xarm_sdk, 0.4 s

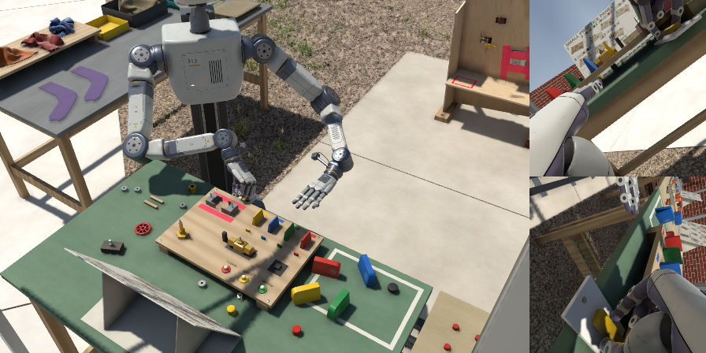R 561 52 860, 39 -33 -86, 65 76 0, 11, tips 15 28 124, 15 66 126, 7 43 74, -10 41 66, -21 39 59. L 573 291 791, 35 -42 -83, -54 64 -55, 96, tips 17 30 115, 27 -144 96, 4 -154 102, -18 -145 97, -38 -123 85. Base. Camera 1772 -57 2013, -75 12 -65, 18 98 -3
right.set_servo_cartesian([561.1, 51.7, 859.7, 179.7, 31.0, 139.1])
right.set_gripper_position(101)
right.move_thumb(15.0, 28.1, 124.3)
right.move_index(15.3, 65.9, 125.9)
right.move_middle(6.6, 43.3, 74.2)
right.move_ring(-9.6, 40.6, 65.7)
right.move_little(-21.5, 39.2, 59.5)
left.set_servo_cartesian([573.1, 291.0, 790.5, -146.5, -0.2, -139.8])
left.set_gripper_position(850)
left.move_thumb(17.4, 29.6, 115.1)
left.move_index(26.9, -144.5, 96.0)
left.move_middle(4.2, -153.7, 101.8)
left.move_ring(-18.0, -145.1, 97.2)
left.move_little(-38.0, -123.1, 84.9)
base.move(0.0, 0.0, 0.0)

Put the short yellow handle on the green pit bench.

right.set_servo_cartesian([559.5, 49.4, 857.7, 179.8, 30.8, 139.9])
right.set_gripper_position(27)
right.move_thumb(15.0, 32.0, 124.3)
right.move_index(15.6, 57.5, 125.5)
right.move_middle(6.6, 43.4, 74.3)
right.move_ring(-9.7, 40.6, 65.5)
right.move_little(-21.3, 39.3, 59.5)
left.set_servo_cartesian([573.2, 290.5, 790.6, -146.5, -0.2, -139.8])
left.move_thumb(17.5, 32.1, 113.5)
left.move_index(27.3, -146.2, 93.3)
left.move_middle(4.2, -153.6, 101.9)
left.move_ring(-18.1, -145.1, 97.1)
left.move_little(-38.0, -123.6, 84.4)
